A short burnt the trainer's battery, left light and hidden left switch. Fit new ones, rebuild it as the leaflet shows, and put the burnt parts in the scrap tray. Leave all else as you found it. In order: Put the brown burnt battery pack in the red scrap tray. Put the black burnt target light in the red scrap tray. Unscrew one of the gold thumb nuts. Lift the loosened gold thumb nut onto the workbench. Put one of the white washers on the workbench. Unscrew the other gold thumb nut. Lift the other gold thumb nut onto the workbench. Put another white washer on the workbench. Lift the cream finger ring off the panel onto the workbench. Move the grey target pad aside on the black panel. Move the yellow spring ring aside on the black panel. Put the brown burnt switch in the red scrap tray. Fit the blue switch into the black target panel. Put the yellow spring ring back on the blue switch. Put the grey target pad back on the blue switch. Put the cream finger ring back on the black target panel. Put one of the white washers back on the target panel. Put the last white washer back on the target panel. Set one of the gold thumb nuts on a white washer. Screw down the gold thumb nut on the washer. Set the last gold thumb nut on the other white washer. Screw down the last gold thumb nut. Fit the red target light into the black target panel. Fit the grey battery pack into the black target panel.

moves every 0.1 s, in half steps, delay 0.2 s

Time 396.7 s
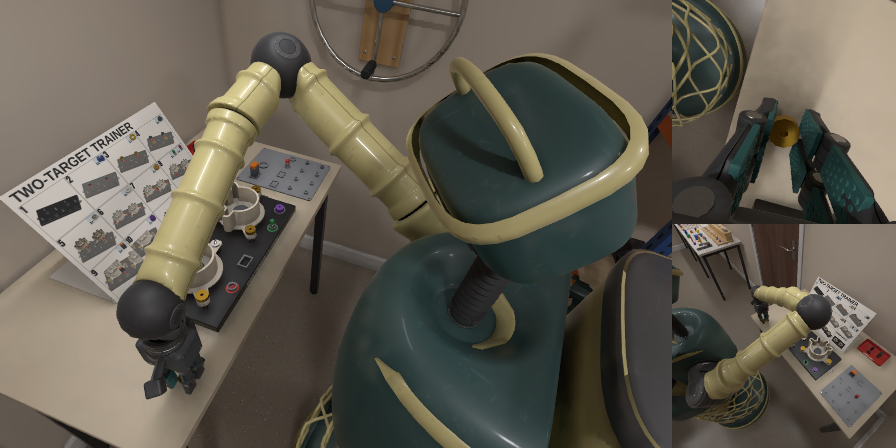C545 R446673319500600500403500524024e481569423

R502442559500446500500e543510565
R499442561502446500500e544512561
R497446560502444500500e542516558
R499452563502442500500e540520558
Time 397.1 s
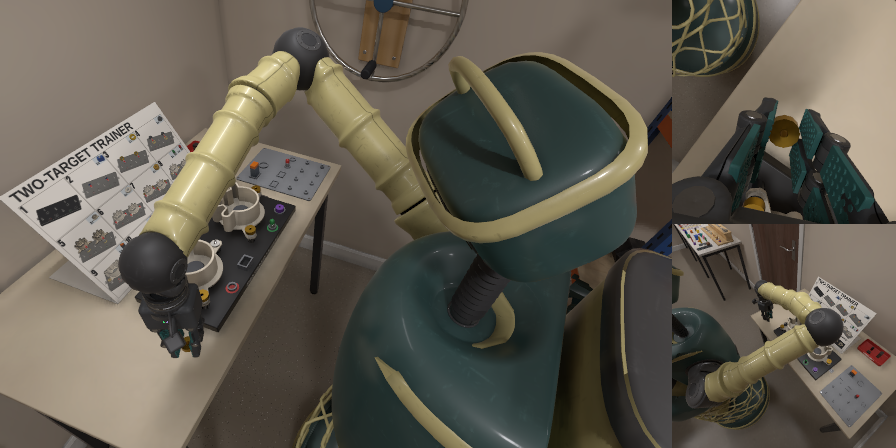C545 R446661331500600499401500487024e490570436

R498464571500442498500e540526558
R495476574500442498500e540532558
R493484576502440500500e539536556
R495488574502440500500e539538554
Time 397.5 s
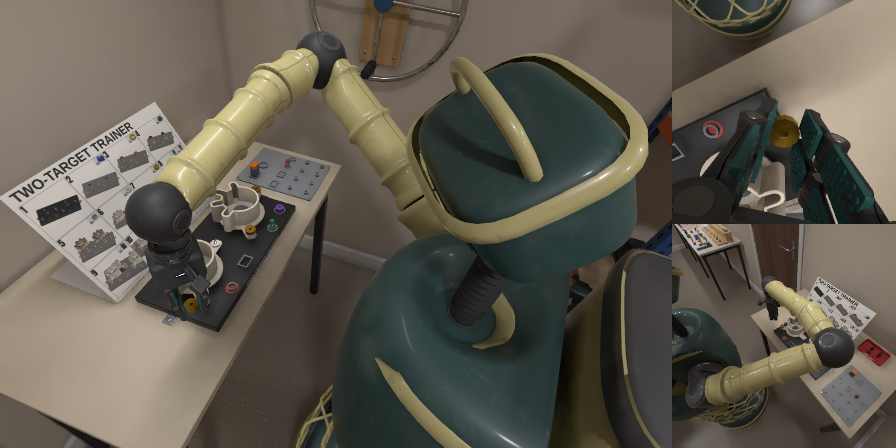C545 R445651346500600499416500445024e500575450

R495494574500440500500e540540550
R493498574500440500500e540540548
R493500574502440500500e539538544
R495500572502440500500e538538539
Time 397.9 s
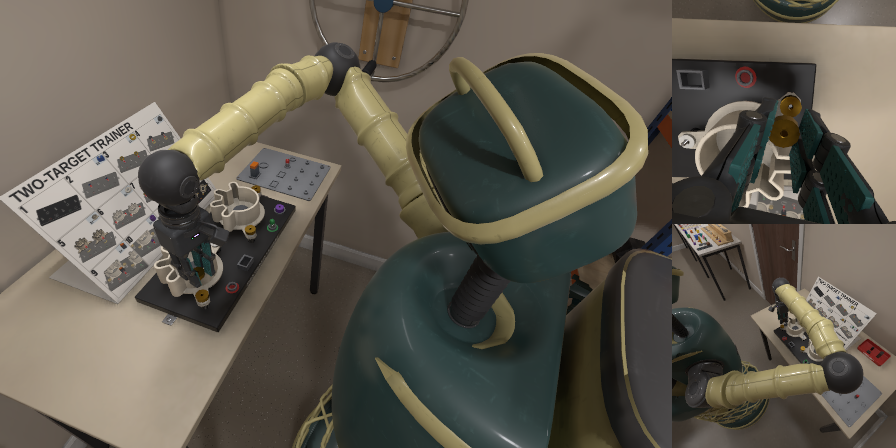C545 R444649363500600499450499413024e509584462

R495500574502440500500e540536538
R493500574502442500500e540534536
R493500574500442500500e539534531
R495502572500440500500e539532529
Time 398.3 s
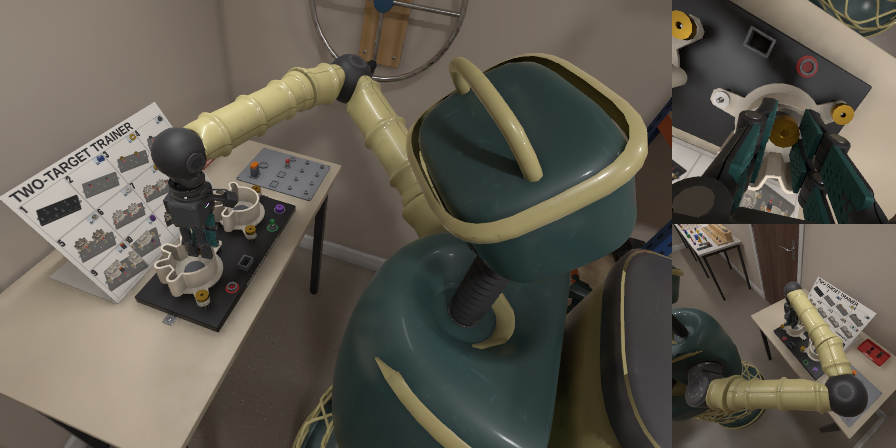C545 R443649380500600500494500400024e518592472

R497510562502446500500e532530524
R497520550502454500500e523530518
R496526534502464500500
R498528522500476500500
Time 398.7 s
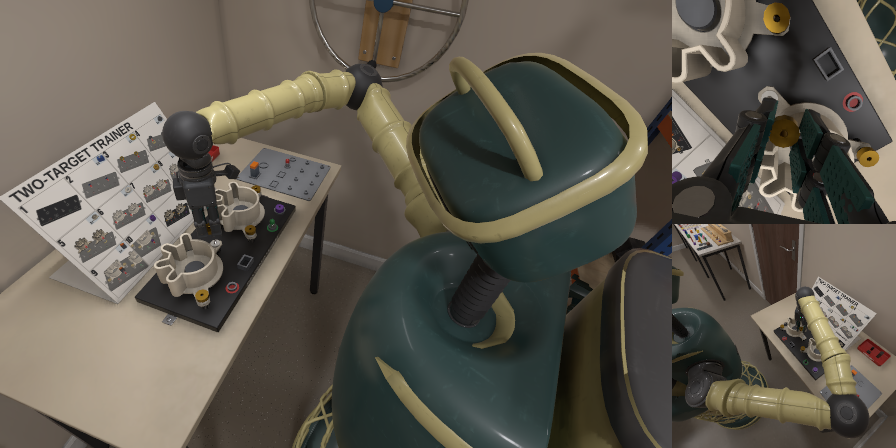C545 R442651395500600500536500407024e527600479

R501528508500488500500
R500526502
R500526498
R500526498e496516501
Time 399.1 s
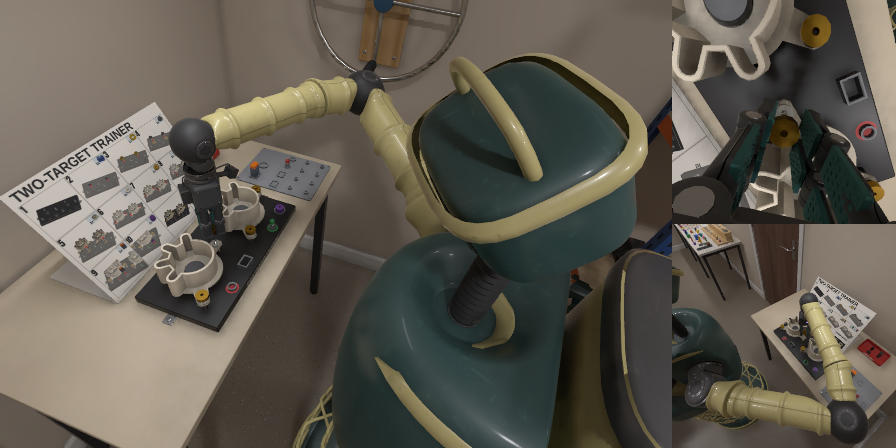C545 R441657399500600500550500413024e529605481

R500518500e496516501
R500512500
hold
hold
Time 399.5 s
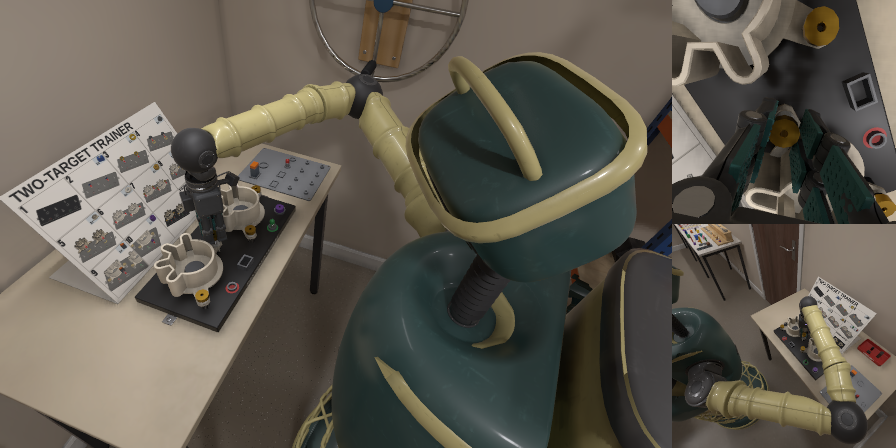C545 R441662399500600500550500413024e529608482

hold
R500500498
hold
R500504500
R500506500
R498506498
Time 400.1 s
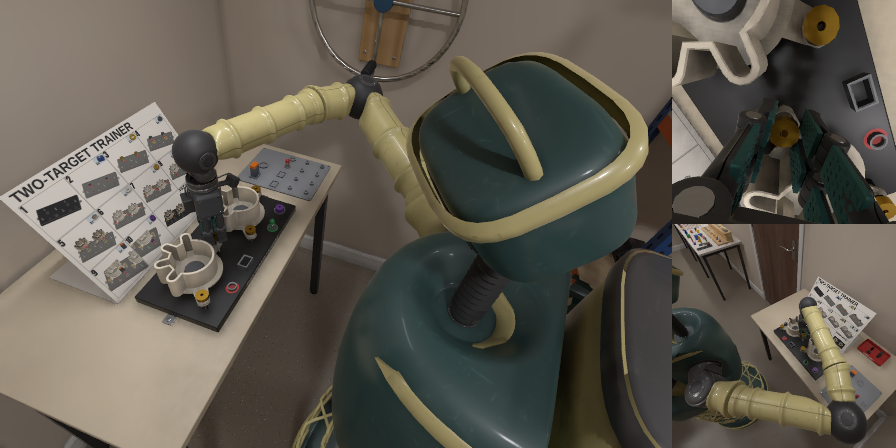C545 R441663399500600500550500413024e529608482

R498504498
R500504500
R500506500
R500506500
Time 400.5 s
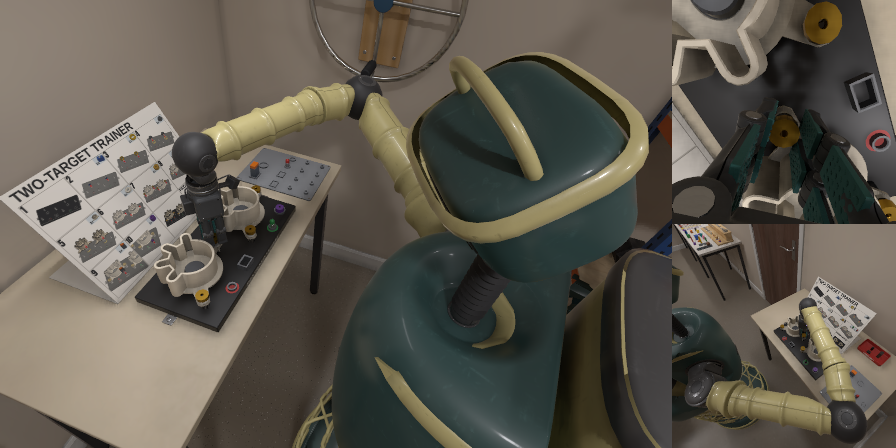C545 R441664399500600500550500413024e529608482

R500504500
hold
hold
hold
R498504498500526500500
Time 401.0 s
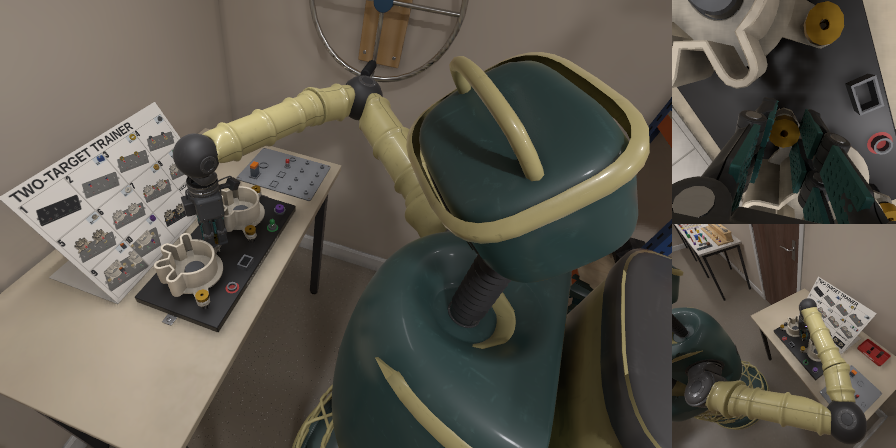C545 R441665399500600500550500413024e529609482

R498504498500554500500e500498500
R500504498500576500500
R500504500500592500500e501486496
R500504500500600500500e504486499
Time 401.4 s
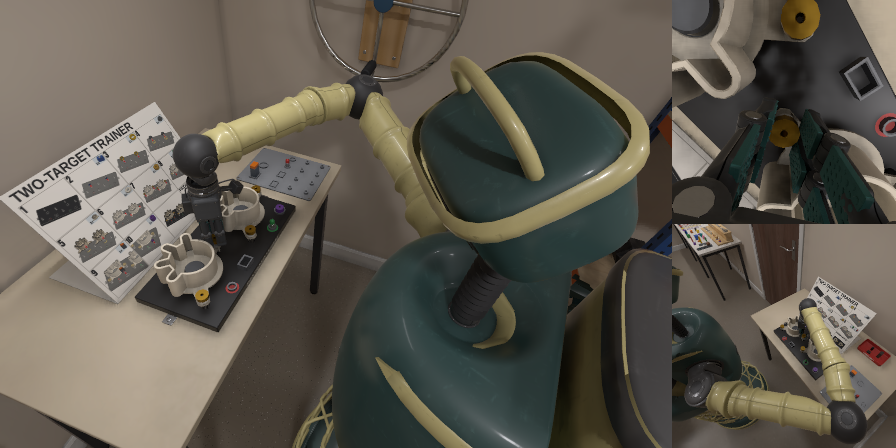C545 R441665399500600500524500403024e529608482

R500504500500602500500e501486496
R498504498500602500500
R498504498500602500500e501482496
R498504498500600500500
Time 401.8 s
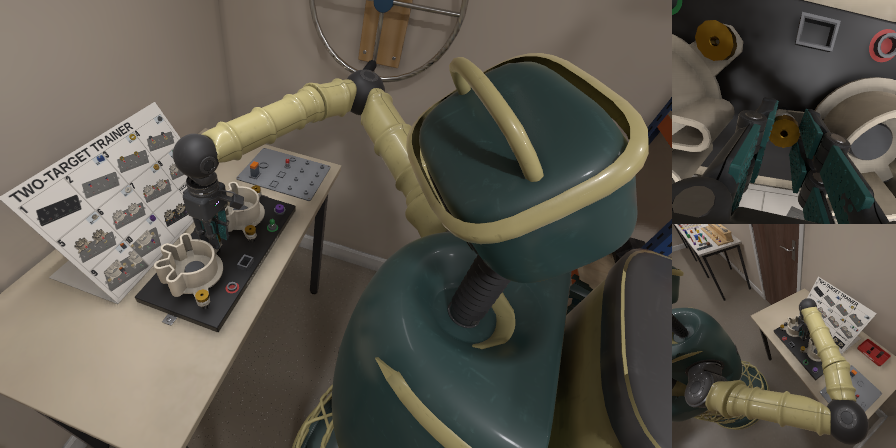C545 R441665399500600500451500413024e529604481

R500504500500600500500e503484496
R500504500500602500500
R498504500500602500500e503482496
R498504498500600500500
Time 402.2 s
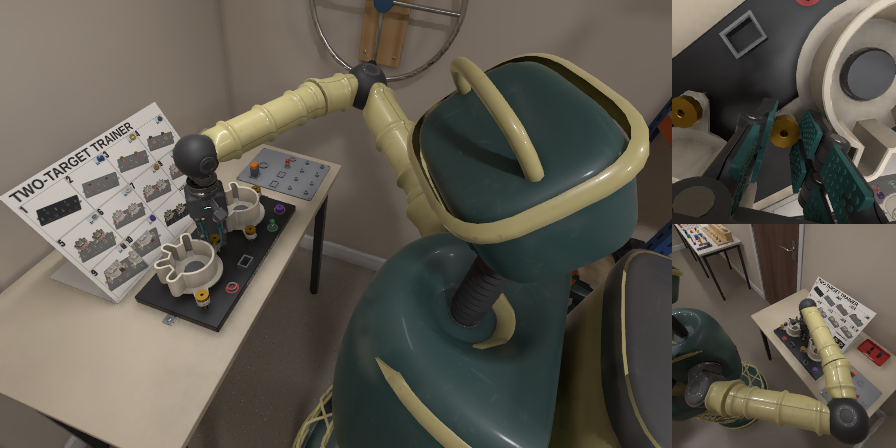C545 R441665399500600500404500472024e530600480

R498504498500600500500e503482496
R500504498500602500500
R500504500500602500500e503480494
R500502500500600500500
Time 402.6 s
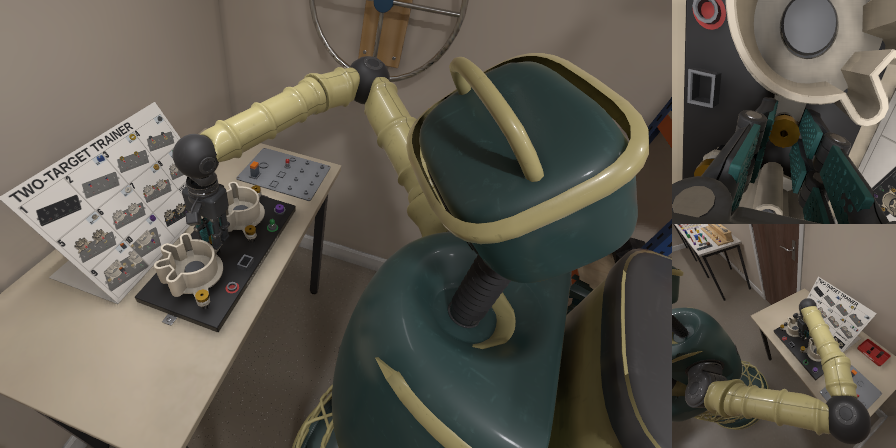C545 R441665399500600500412500547024e530595479

R500502500500600500500e503480494
R500502498500600500500
R500502498500600500500e501476492
R500502498500600500500
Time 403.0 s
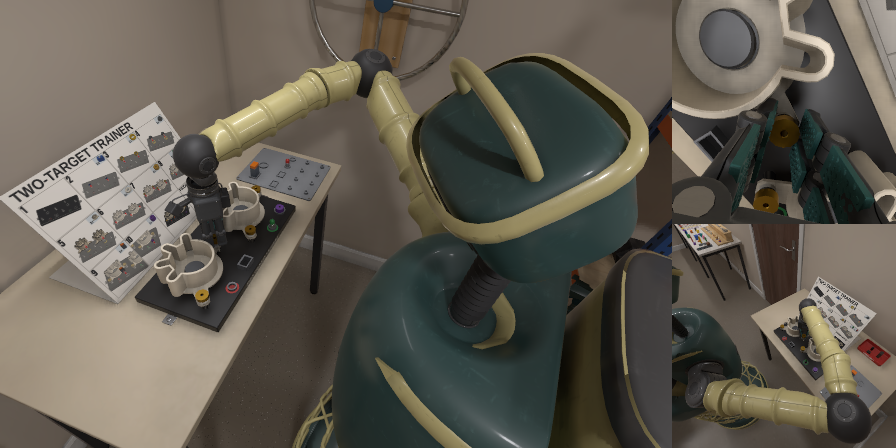C545 R441665399500600500469500595024e531590477

R500502498500600500500e502476490
R500502498500600500500
R500502500500600500500e502474488
R498502500500600500500
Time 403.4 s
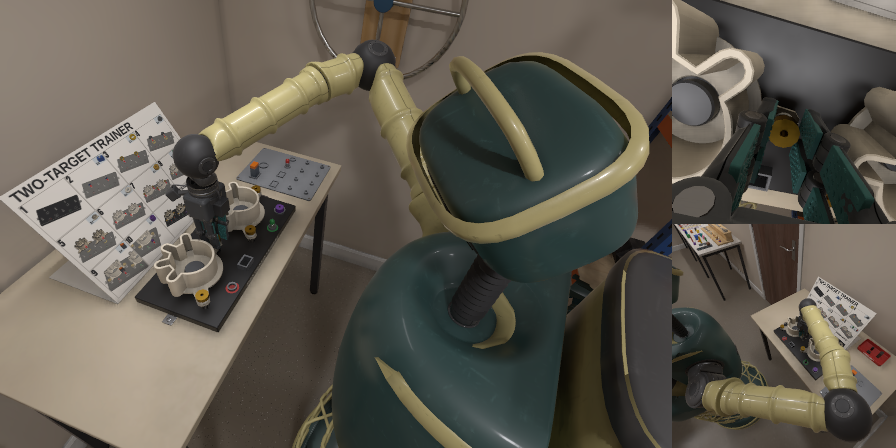C545 R441665399500600500544500590024e531584475

R498502500500600500500e500472488
R498502498500600500500
R498502498500600500500e501470484
R498502500500600500500e501472484
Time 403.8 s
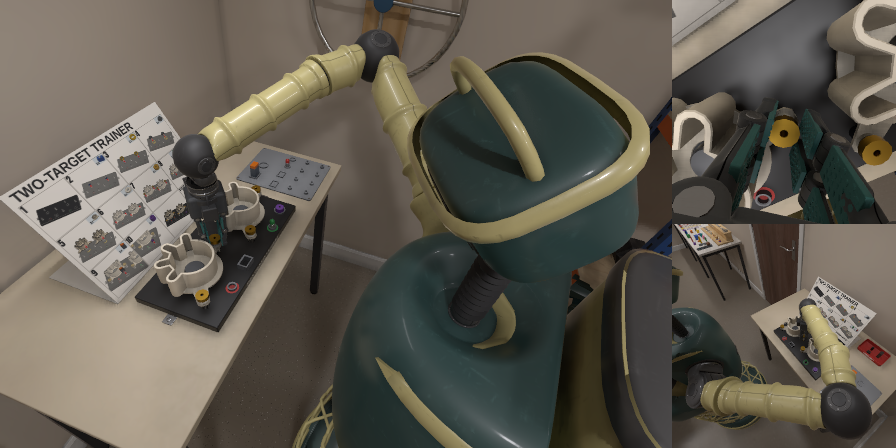C545 R441665399500600500594500533024e532578472

R498502500500596500500e503470484
R498502500500568500500
R498502500500538500500
R498502500500526500500
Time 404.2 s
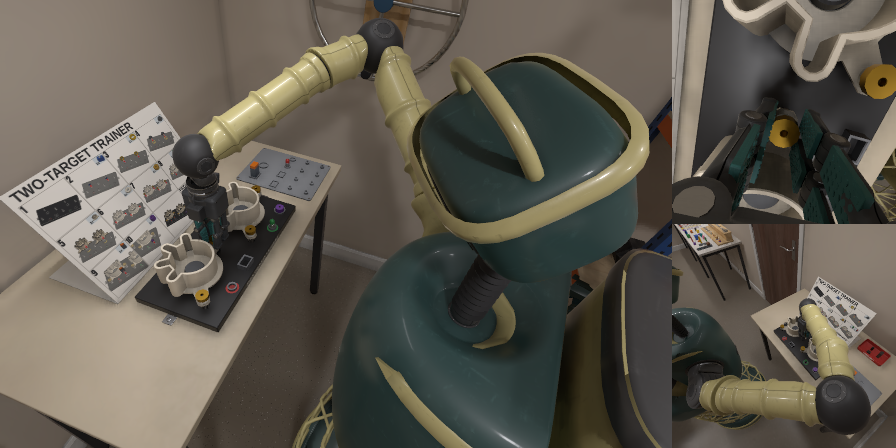C545 R441665399500600500593500462024e532571468

R498502500500524500500e500496498
R498502500500522500500
R498502500500522500500
R498502498500524500500
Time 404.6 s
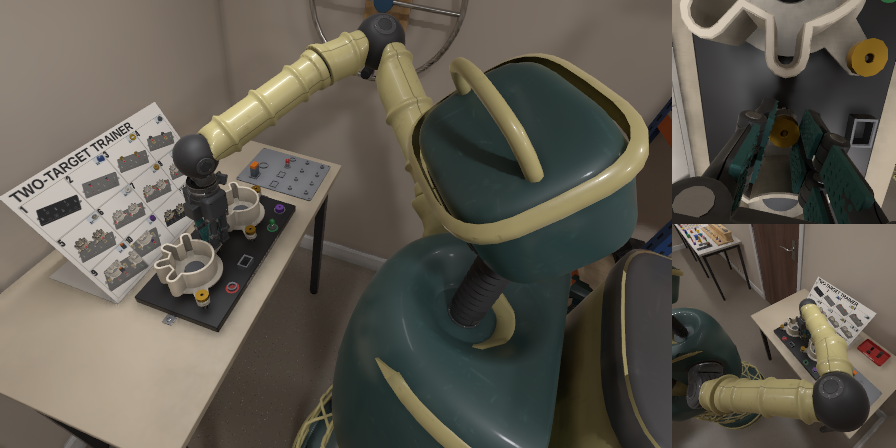C545 R441665399500600500583500444024e532568467

R499502496500524500500e498438457
R499502496500524500500e496382408
R498502498500526500500e493368379
R500502498502528500500e488384372
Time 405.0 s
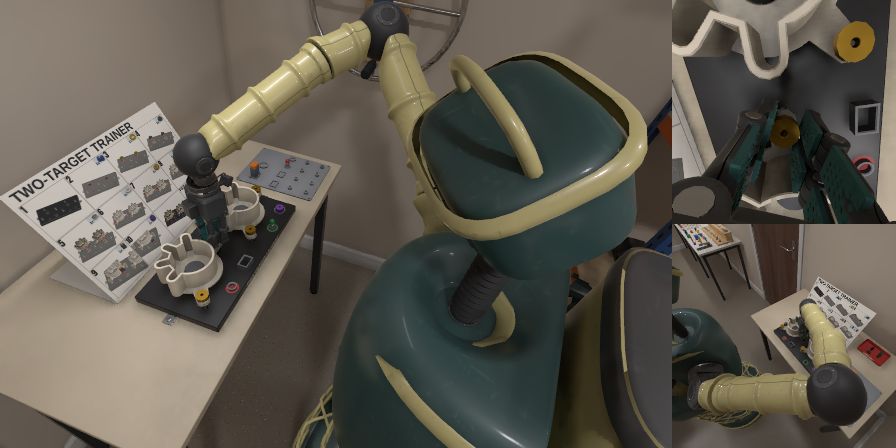C545 R441665399500600499571500430024e532561462

R500502498502530500500e483404377
R498502500502522498500e486436408
hold
R498500500502502500500
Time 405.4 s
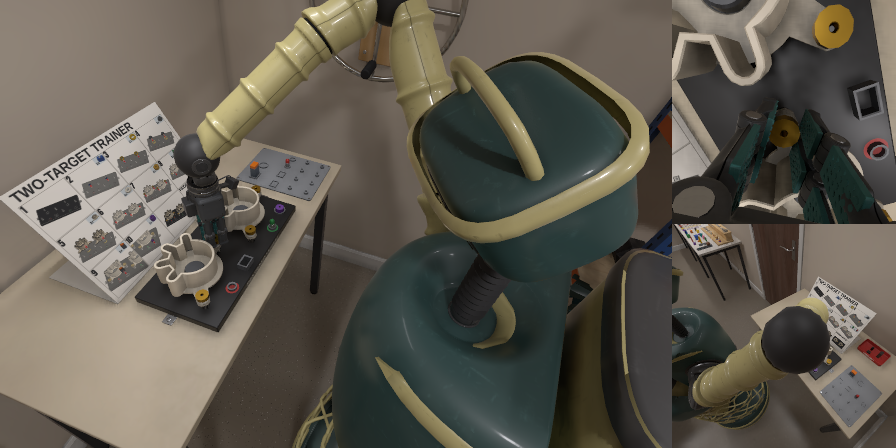C545 R441665399500600499554499416024e531536437

hold
hold
Re499494494
R500498500500498500514e499490484
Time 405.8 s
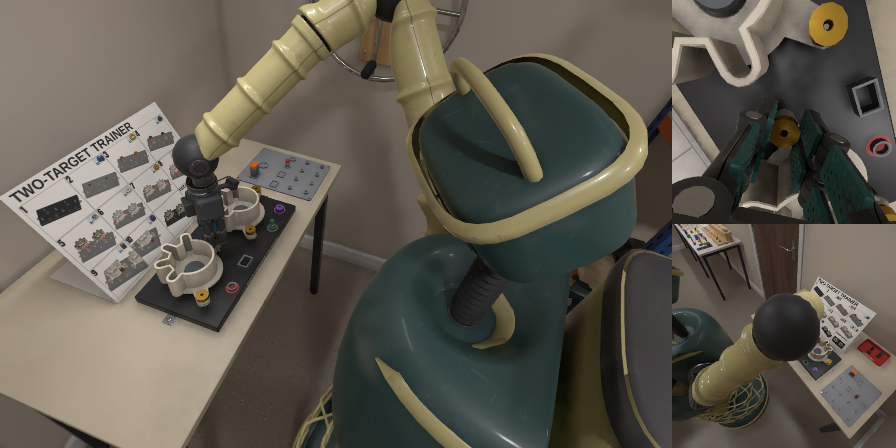C545 R441665399500600500552500415024e530533431

R500498500500498500506e499490484
Re499494492
R498498498502490502500e499494492
R498500498502476500500e498494489
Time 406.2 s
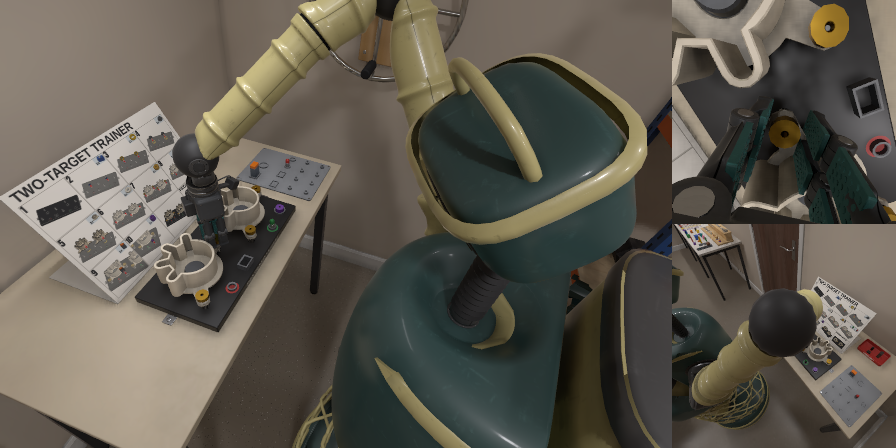C545 R441665399500600500553499415031e530531429

R500500498500460500500e497490481
R500500498500446500500e501496494
R500498500500428500500
R500500502500410500500e508540567
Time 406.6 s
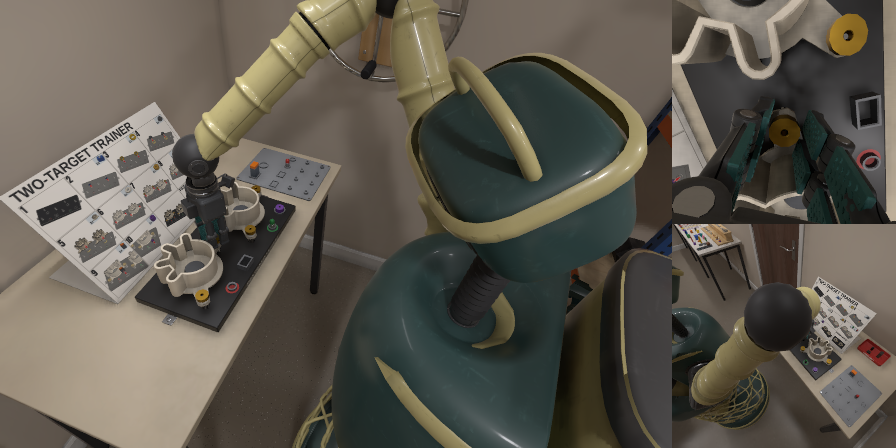C545 R441665399500600500575500434030e529530427

R500502502500402500500
R500502498500398500500e508552570
R500500498500398500500
R500500500500398500500e507554564
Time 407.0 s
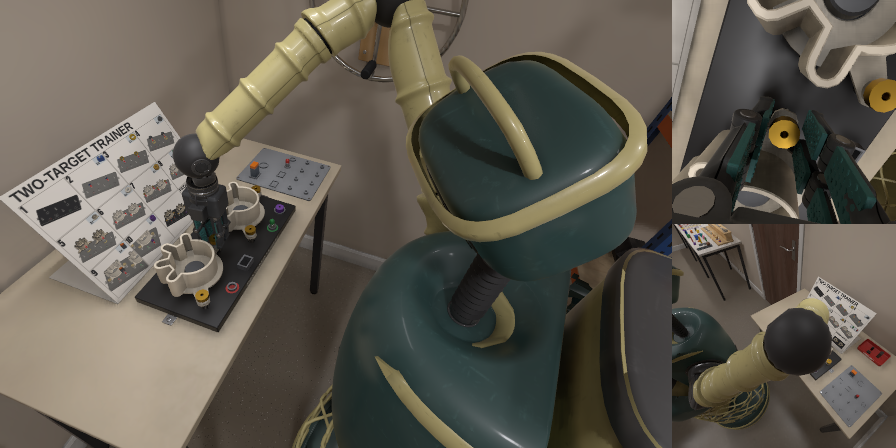C545 R441665399500600500600500491030e531537438

R500500500500398500500
R500500500500398500500e503552551
R500500498500398500500e502554547
R500502498500398498500
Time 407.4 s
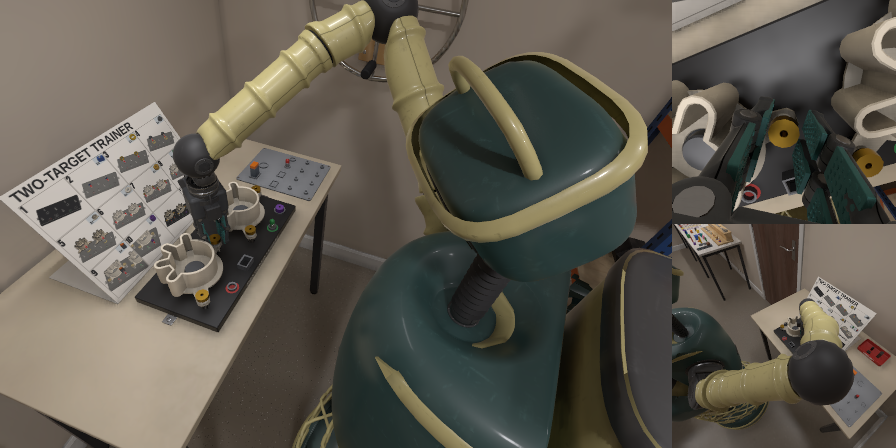C545 R441665399500600500576500564030e532548451

R500502500500398498500e499548538
R498500500500398500500
R500500500500398500500e500544533
R500500498500398500500
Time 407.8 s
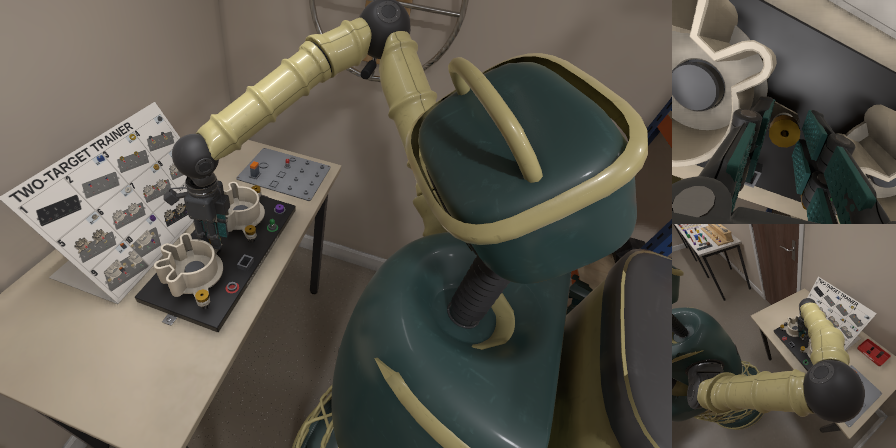C545 R441665399500600500508500600030e533559461

R500500498500398500500e499542526
R500500498500398500500
R500500500500398500500e498538522
R500500498500398500500
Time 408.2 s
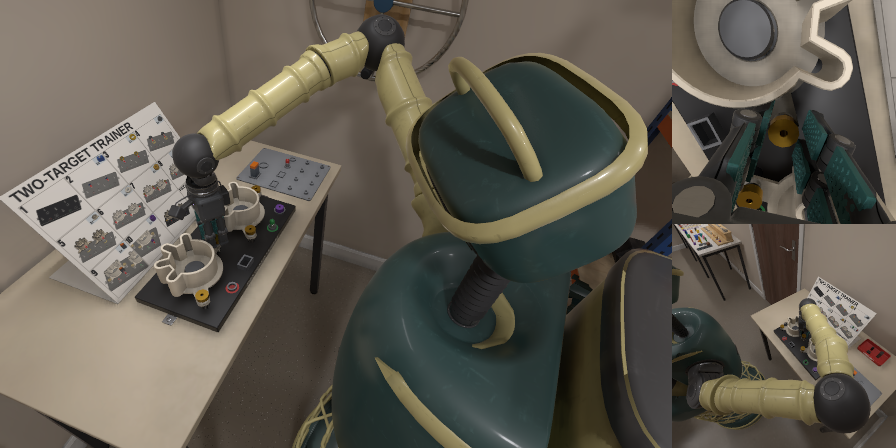C545 R441665399500600500435500576030e533569467

R500502500500398500500e500536520
R500502500500396500500
R500500500500396500500e497534516
R500500498500398500500
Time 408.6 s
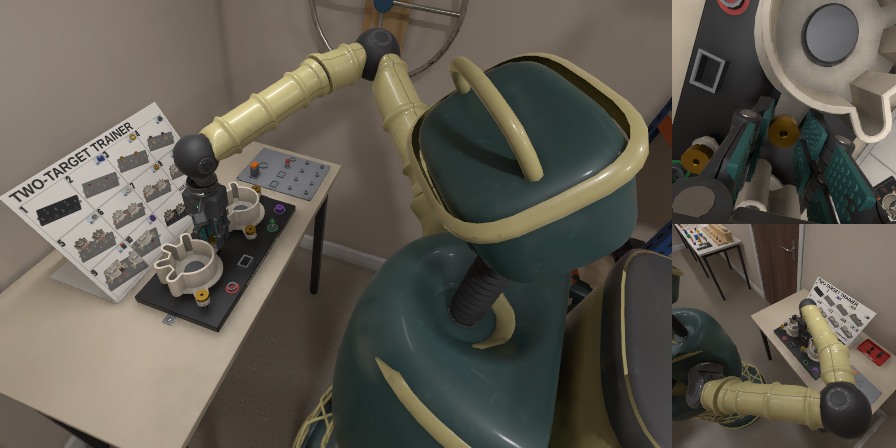C545 R441665399500600500400500507030e532576472

R500500500500398500500e498532514
R500500500500398500500
R500500498500398500500e498530512
R500500498500398500500
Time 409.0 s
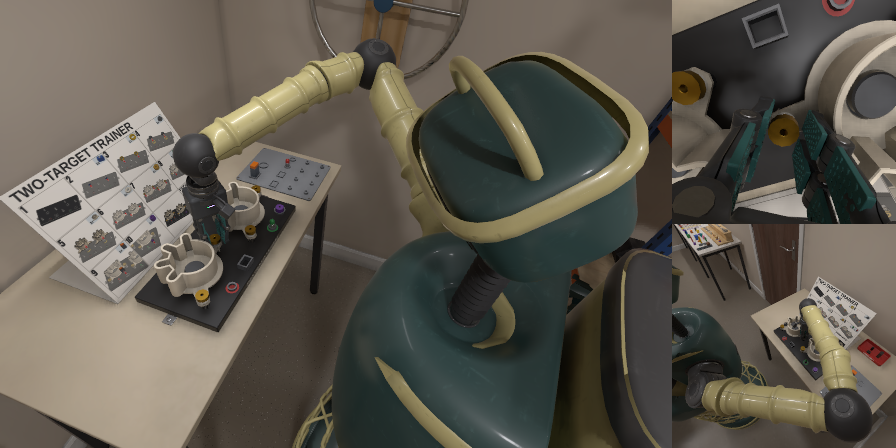C545 R441665399500600500425500434030e532583475

R500500500500408500500e498526510
R500500500500426500500
R500500498500452500500
hold
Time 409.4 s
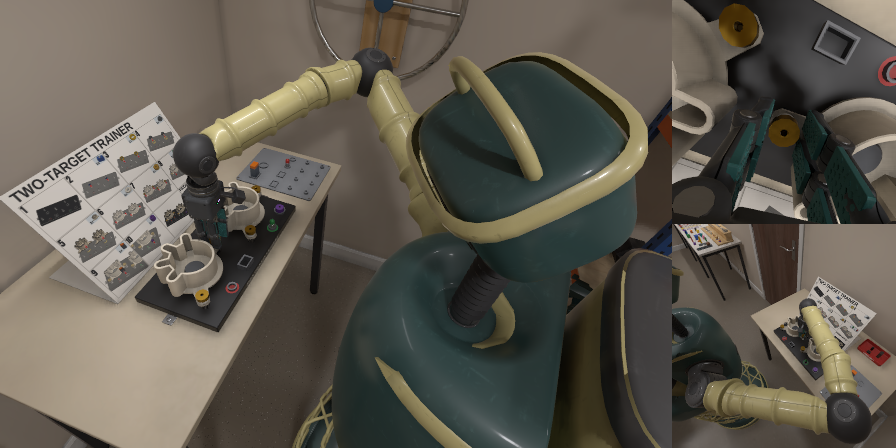C545 R441665399500600500488500401030e531589477

R500500500500496500500
hold
hold
hold
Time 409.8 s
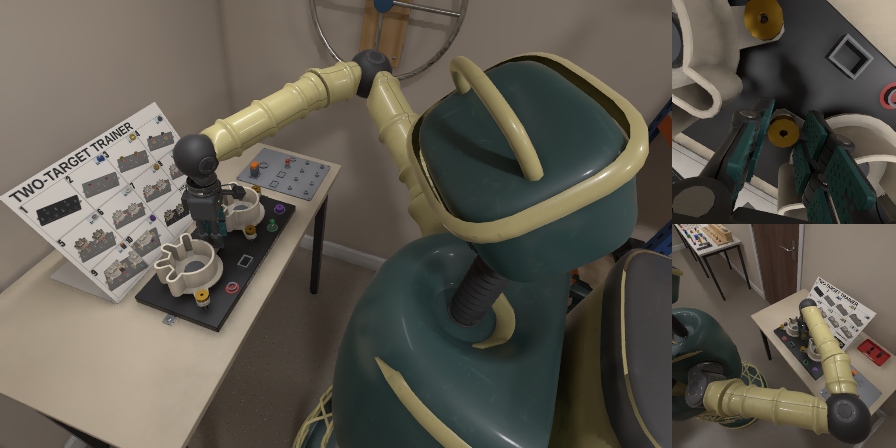C545 R441665399500600500503500400030e531590478

R500498498500500500470
hold
hold
hold
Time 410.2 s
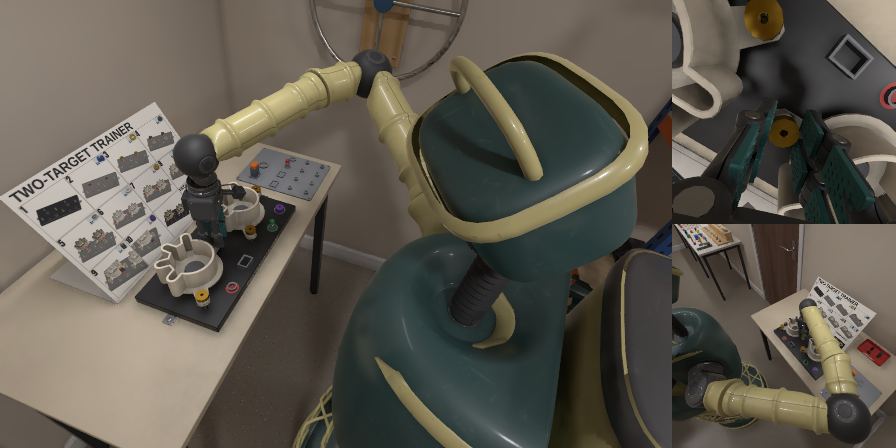C545 R441665399500600500503500400025e531590478

R500500500500504500500e498504500
R500500500500518500500e500502500
R500500500500534500500
R500500498500546500500
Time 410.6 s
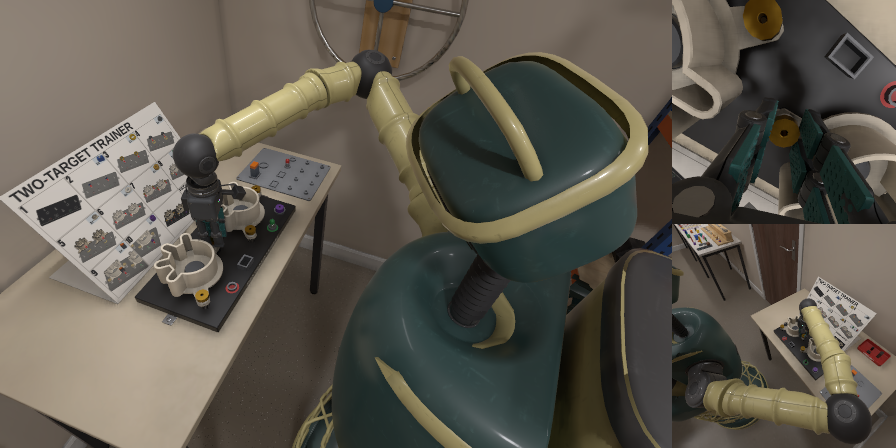C545 R441665399500600500500500400024e531591478

R500500498500558500500e501488496
R500500498500576500500
R500500498500590500500e500478490
R500500498500596500500
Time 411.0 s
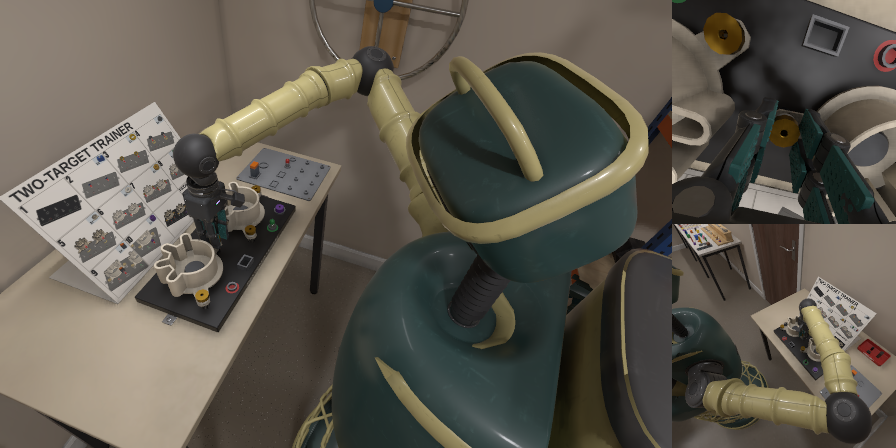C545 R441665399500600500461500408024e531588477

R500500500500598500500e500474488
R500500500500598498500
R500500500500598500500e500474488
R500500498500598500500
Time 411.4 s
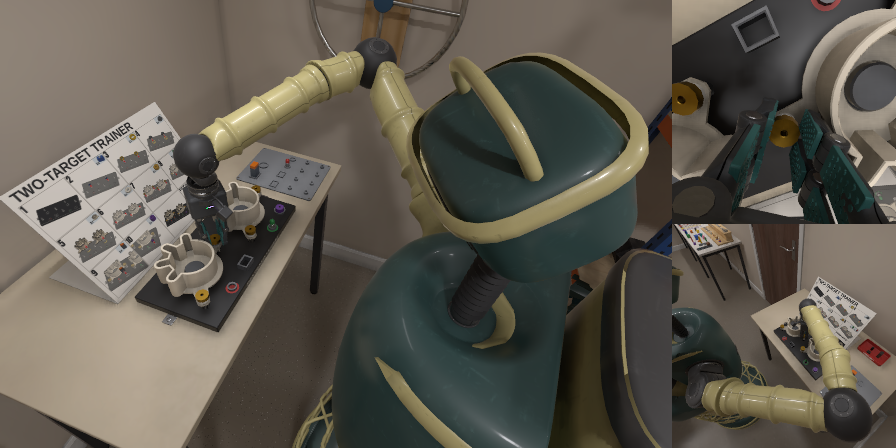C545 R441665399500600500409500458024e532583475

R500500498500598500500e501470484
R500500498500598498500
R500500498500598498500e499468482
R500500498500598500500
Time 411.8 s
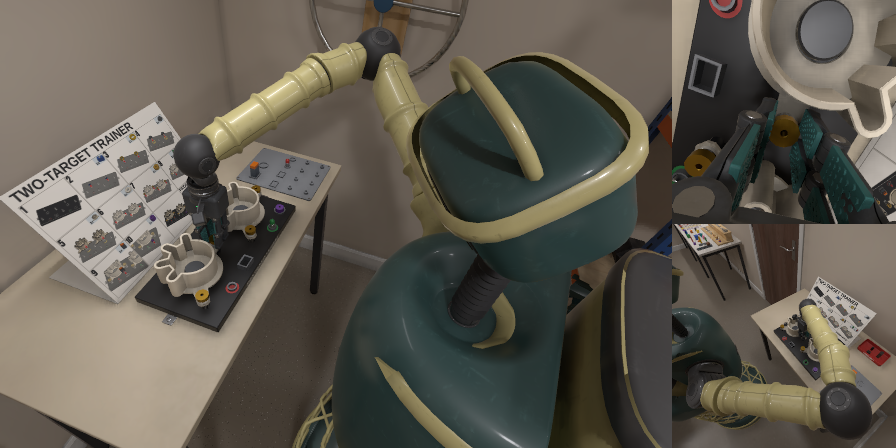C545 R441665399500600500405500532024e532576472

R500500498500598500500e500466480
R500500498500598498500
R500500498500598500500e500464478
R500498498500598500500
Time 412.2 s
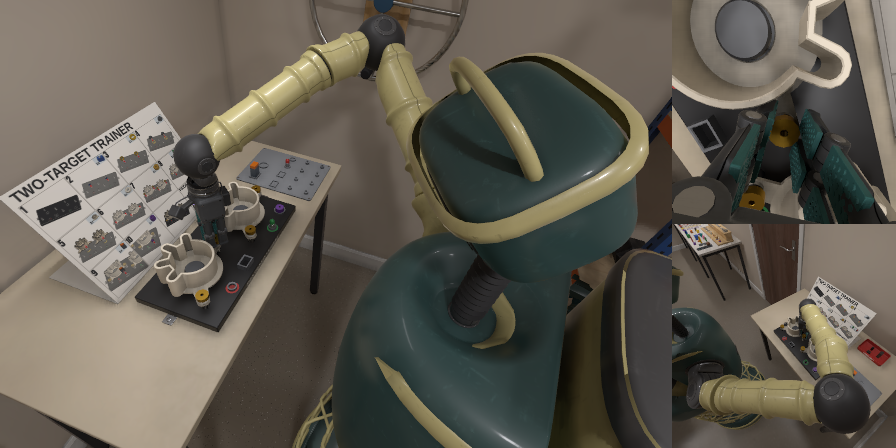C545 R441665399500600500453500588024e533568467

R500498500500596500500e499462471
R500498498500596500500
R500498498500598500500e498458465
R500498498500598500500
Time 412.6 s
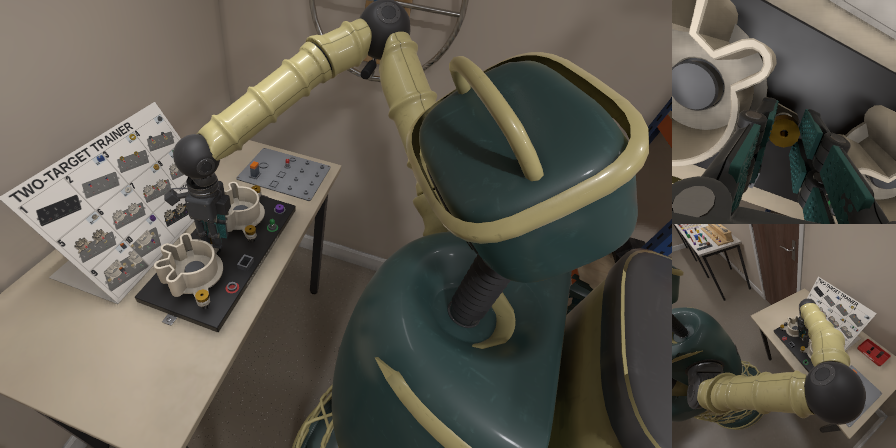C545 R442665399500600500526500597024e533560462

R500498500500598500500e499456459
R500498498500598500500
R500498498500598500500e497452451
R500498498500598500500
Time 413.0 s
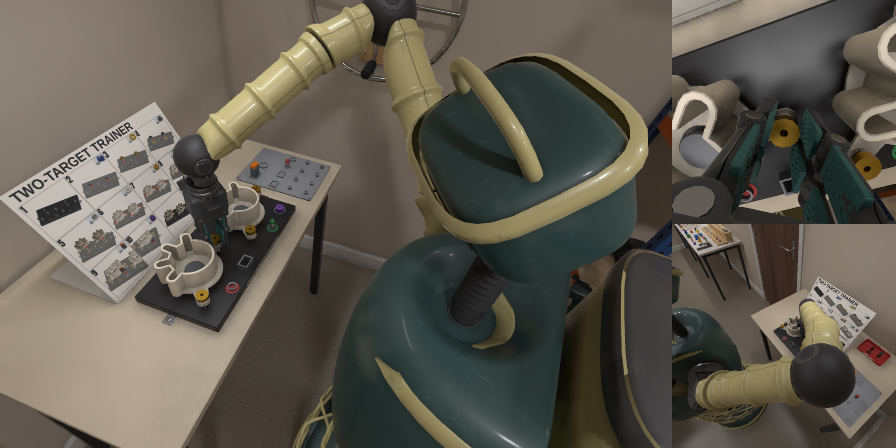C545 R441665399500600500585500552024e532550453

R500498500500598500500e494452442
R500498500500598500500
R500498500500592500500e492454433
R500498500500578498500
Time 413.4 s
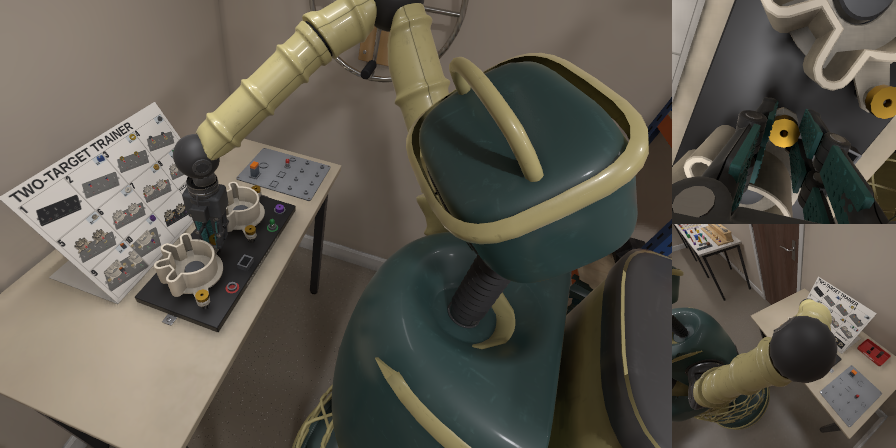C545 R441665399500600500598500479024e531539441

R498498500500560498500e492472454
R498498500502532498500
hold
R500498500500500500500
